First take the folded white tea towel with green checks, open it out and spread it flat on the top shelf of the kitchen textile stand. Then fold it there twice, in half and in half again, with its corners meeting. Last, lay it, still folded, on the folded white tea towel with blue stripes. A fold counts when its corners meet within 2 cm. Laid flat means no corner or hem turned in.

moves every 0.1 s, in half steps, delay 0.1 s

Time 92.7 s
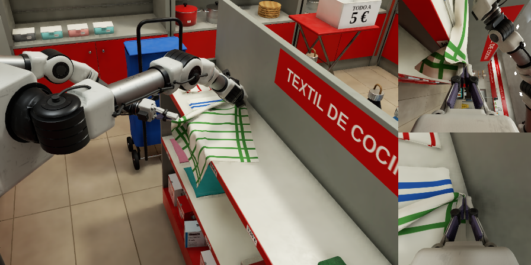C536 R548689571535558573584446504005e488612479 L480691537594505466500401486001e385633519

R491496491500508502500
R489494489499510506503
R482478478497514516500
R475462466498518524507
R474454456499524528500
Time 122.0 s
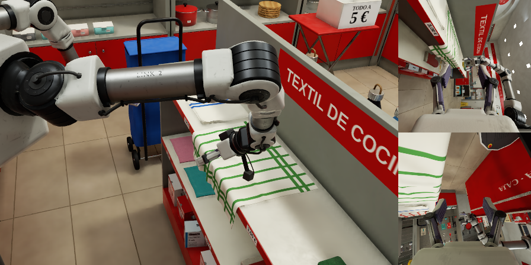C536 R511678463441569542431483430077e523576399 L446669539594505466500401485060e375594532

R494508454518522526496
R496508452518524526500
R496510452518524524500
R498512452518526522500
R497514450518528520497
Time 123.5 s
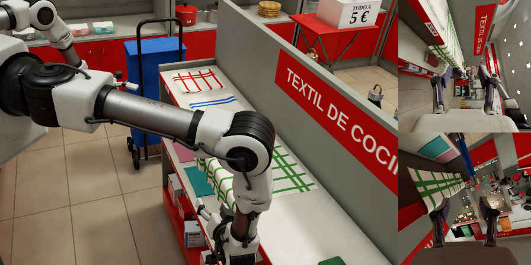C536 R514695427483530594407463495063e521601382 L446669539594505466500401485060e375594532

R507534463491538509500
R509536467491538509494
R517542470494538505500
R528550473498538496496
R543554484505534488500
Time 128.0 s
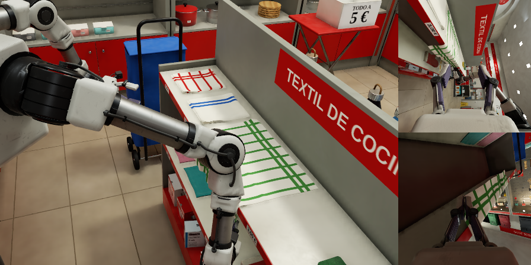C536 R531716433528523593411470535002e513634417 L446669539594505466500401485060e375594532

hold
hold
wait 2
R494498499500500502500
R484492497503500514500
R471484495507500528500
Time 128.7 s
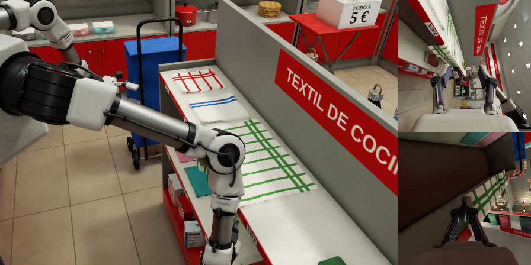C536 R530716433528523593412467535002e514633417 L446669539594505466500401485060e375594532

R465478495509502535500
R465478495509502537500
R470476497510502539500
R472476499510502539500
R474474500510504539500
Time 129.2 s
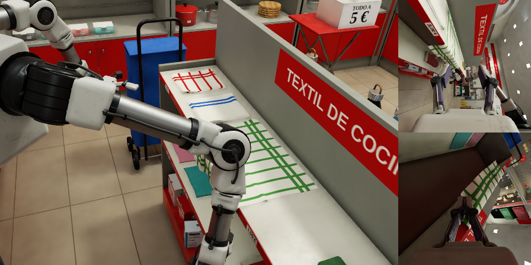C536 R522711432523525594428439533002e517627415 L446669539594505466500401485060e375594532

R478472500509504537500
R480468502507504537500
R482466504507504537500
R484464505507504537500
R486462505510504539500
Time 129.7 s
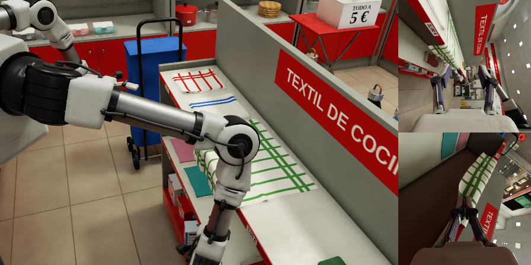C536 R518705433520525595450419532002e520620411 L446669539594505466500401485060e375594532

R486460505510504539500
R486460505509504537500
R489460507511504537500
R491460507511504537500
R493460509513502537500
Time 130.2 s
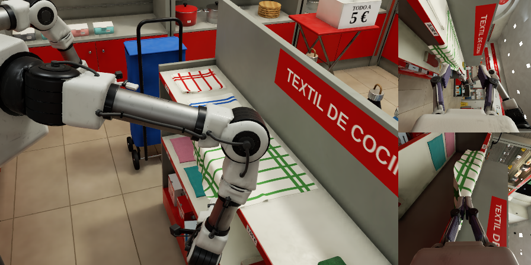C536 R516696435516523596480406526002e523609401 L446669539594505466500401485060e375594532

R495458509515502535500
R499458508517502535500
R503458510517500535500
R505458512517498535500
R507456513519498534500
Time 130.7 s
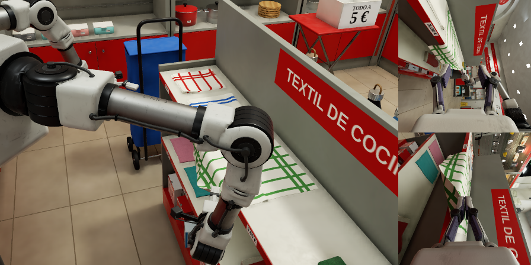C536 R516686438511514598513402513002e522600386 L446669539594505466500401485060e375594532

R509456511521496534500
R511458513521494532500
R513460515517490533500
R516462517515488533500
R515466515513486535500
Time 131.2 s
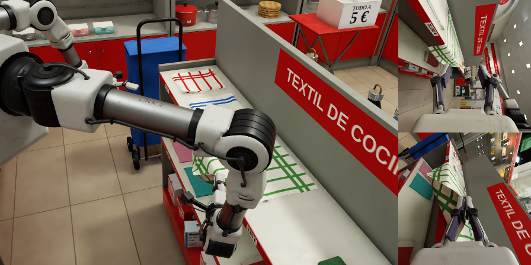C536 R519677441504503600537407501002e521598380 L446669539594505466500401485060e375594532

R515470515509484535500
R518474518505484534500
R520476518501484534500
R522478520499484534500
R526478522495484535500
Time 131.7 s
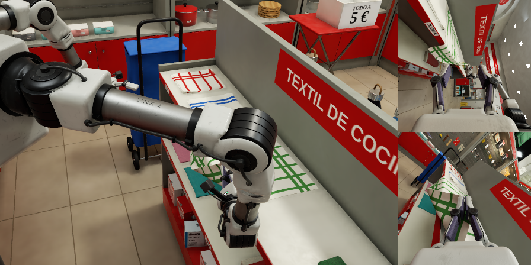C536 R525671446489497599565424504002e521596379 L446669539594505466500401485060e375594532

R530480523491486535500
R532480525489490533500
R522486516492494523500
hold
hold
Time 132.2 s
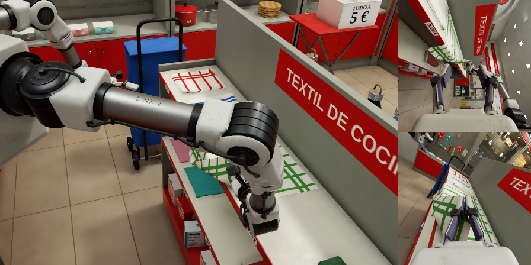C536 R531669451481500598579440515002e521594380 L446669539594505466500401485060e375594532

hold
hold
R496494498
R494492497
hold
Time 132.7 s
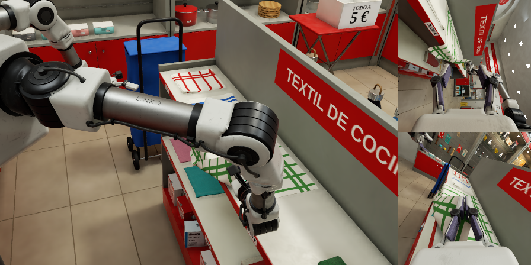C536 R531669451482499598579440514002e521594380 L446669539594505466500401485060e375594532

hold
hold
hold
hold
hold
hold
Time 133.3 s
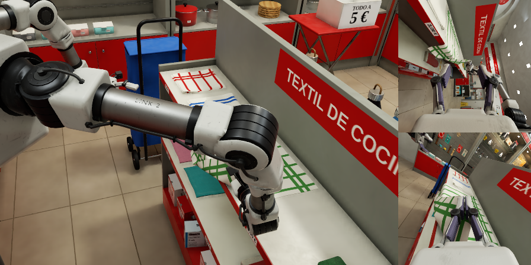C536 R530668451482499598579440514002e521595378 L446669539594505466500401485060e375594532

hold
hold
hold
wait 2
R515492511493496513500
R532488523484494526500
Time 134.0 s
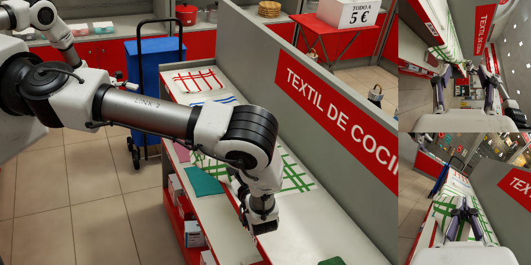C536 R531668451481500598580442515002e521594379 L446669539594505466500401485060e375594532

R541486530479494532500
R539486531477498532500
R537490527477500532500
R534492525477502530500
R532498525474502528500
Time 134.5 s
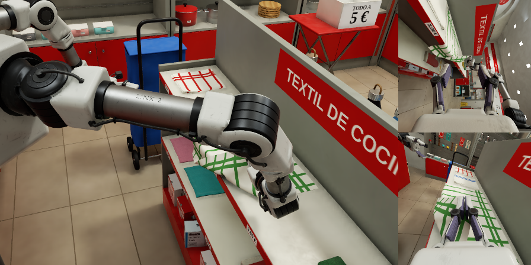C536 R542667459476512596592470527002e522591384 L446669539594505466500401485060e375594532

R532504525472502527500
R530512525470504525500
R530516525470506523500
R530520523468506523500
R530522521468506521500
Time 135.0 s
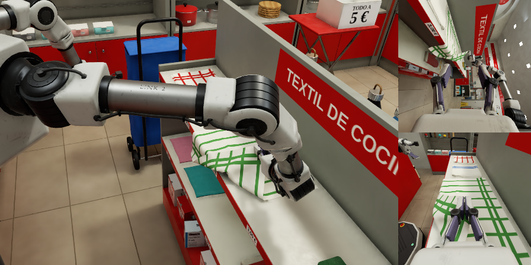C536 R550670465474530592596497528002e524588396 L446669539594505466500401485060e375594532

R530528521468508521500
R530530523468510521500
R530532523470512523500
R530532523472514523500
R528538524472516525500
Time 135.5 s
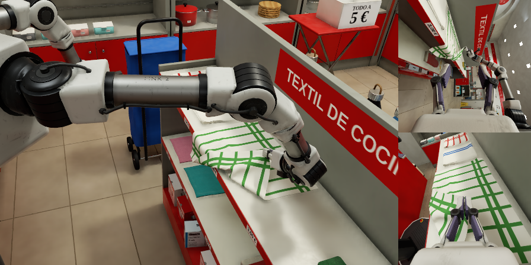C536 R558677471473546584596520520002e524589409 L446669539594505466500401485060e375594532

R530542523472516525500
R528548524474516524500
R526548522476516520500
R513532513485512513500
R502512504
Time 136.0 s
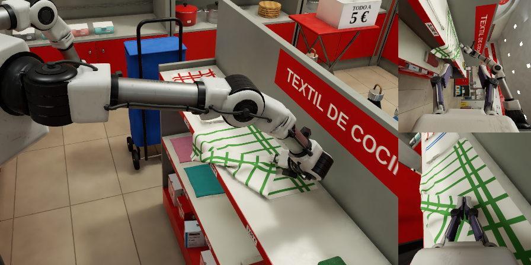C536 R565689476471558576591542502002e522603424 L446669539594505466500401485060e375594532

R498498498500504500500
hold
hold
hold
R496496498
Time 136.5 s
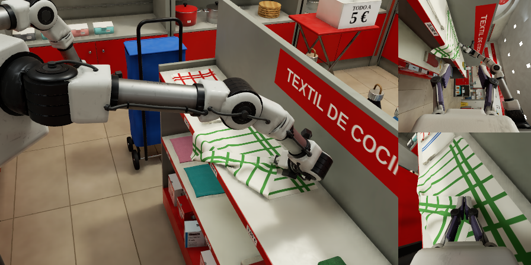C536 R566690477473559576590543500002e521606425 L446669539594505466500401485060e375594532

hold
hold
R496494498500500500524
R496496498
R496496498
hold
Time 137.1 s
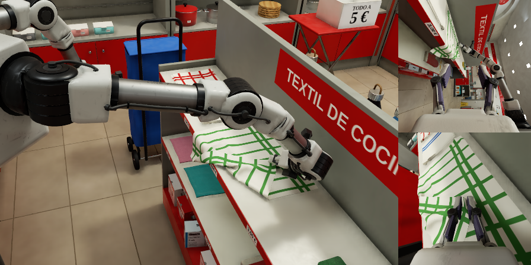C536 R566689477472559576590543500022e521606425 L446669539594505466500401485060e375594532

hold
hold
R499492492500502498500
R506480481497502494500
R511464469499504490500
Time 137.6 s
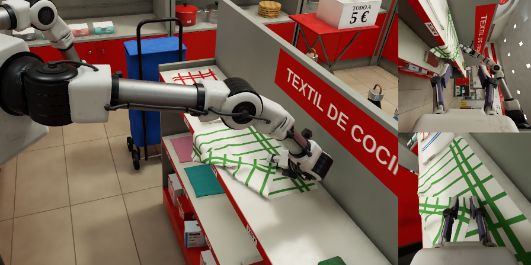C536 R566689476473559576590543499026e521605425 L446669539594505466500401485060e375594532

R510444459505502486500
R500432456512498481500
R484428461522494478500
R471438468526490476503
R464456477526488474500
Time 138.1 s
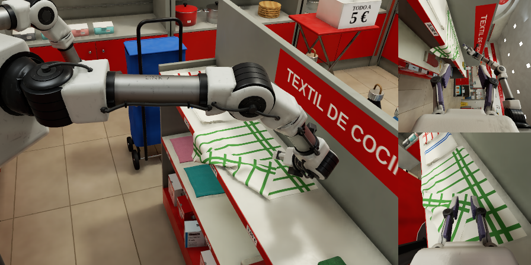C536 R567678468481556580595530501026e524589410 L446669539594505466500401485060e375594532

R461470486526486472500
R453482494525486470500
R450488499523486468500
R444490503523488468500
R442490505523490468503
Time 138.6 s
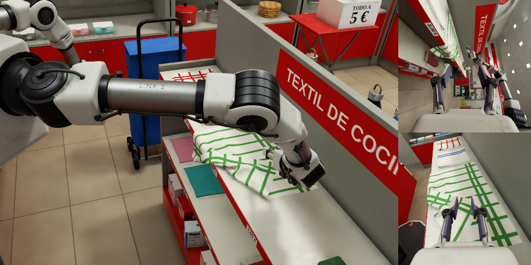C536 R557671466485542589599501516029e523586390 L446669539594505466500401485060e375594532

R436490506523492470500
R436490508523492468500
R434492508523494466500
R433494510521494466500
R433494510519496464500
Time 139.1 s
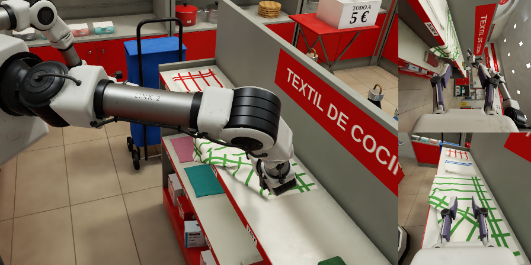C536 R544670468488529595595474520032e522588383 L446669539594505466500401485060e375594532

R435494510515498463500
R437494510513500463500
R446494507511500467500
R468496503
hold
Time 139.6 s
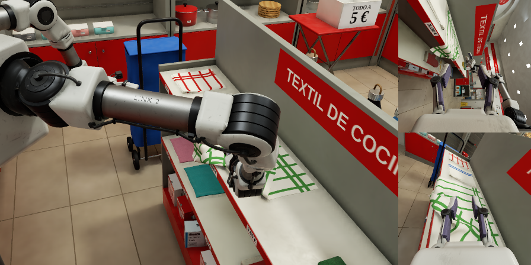C536 R528670471495519598581443515032e522590382 L446669539594505466500401485060e375594532

R496496498500498498500
hold
hold
R476496502501500486503
R456500506503500470500
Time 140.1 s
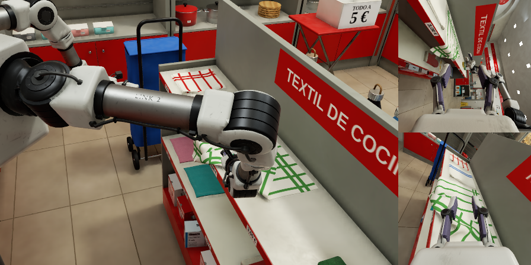C536 R528670471495519598580442515032e522590383 L446669539594505466500401485060e375594532

R443504509502502460500
R443508509500502460500
R443512509496500460500
R442518507494498460500
R445520509492498461500
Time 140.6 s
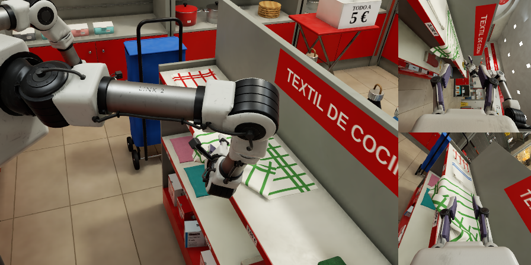C536 R516672474501519598560421515035e524588393 L446669539594505466500401485060e375594532

R447522511490496461503
R449522513490496461500
R453524510492496461500
R457526510494496460500
R461526512494494460500
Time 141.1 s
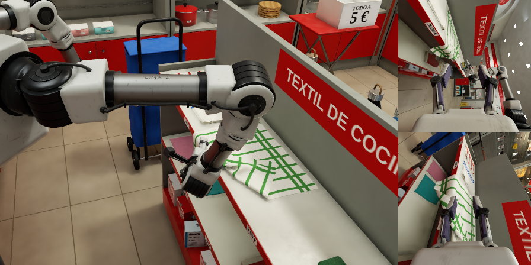C536 R504678476506525597530407522035e524590415 L446669539594505466500401485060e375594532

R465526513494494460500
R469528513496494460500
R473532512498496460500
R475536514498496460500
R475538514498494460503
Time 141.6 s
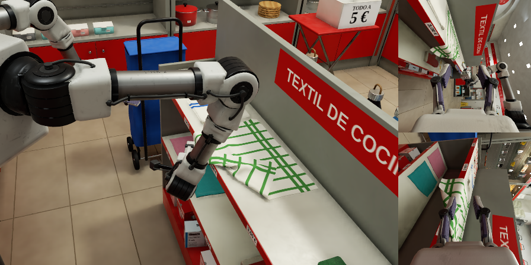C536 R497686479510525596497403526038e518599437 L446669539594505466500401485060e376594532

R477540512498494460500
R479544512500494460500
R479546512500494460500
R479548512500494460500
R481548514500496460500
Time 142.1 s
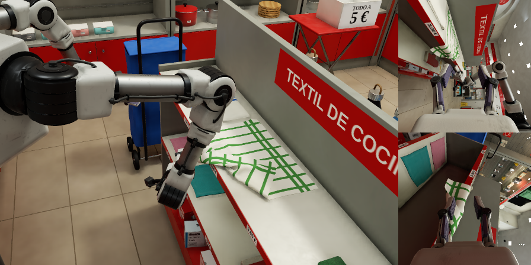C536 R491698483513521597460412525041e505617456 L446669539594505466500401485060e376594532

R483548516502496460500
R486546517502496460503
R488546519502496460500
R492544521502498460500
R498542524505500461500
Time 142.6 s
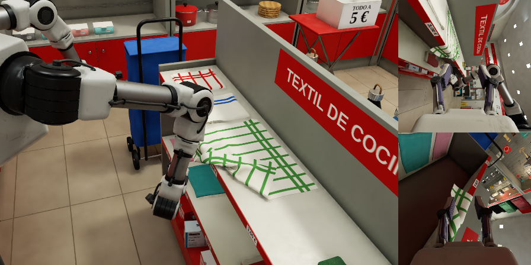C536 R489708487515515598434428521044e495629462 L446669539594505466500401485060e376594532

R505540528504502459500
R511538531507504461500
R517536533509506463500
R521532532513508463503
R521526530513510465500
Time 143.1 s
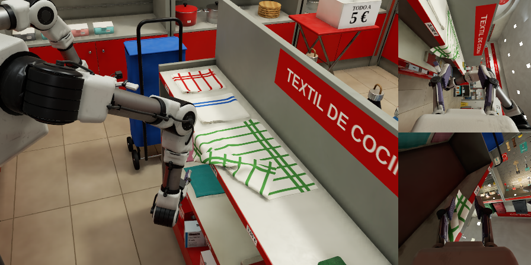C536 R490719495519503598414452518044e485642463 L446669539594505466500401485060e376594532

R512516519508506477500
R507506507503504492500
hold
hold
hold
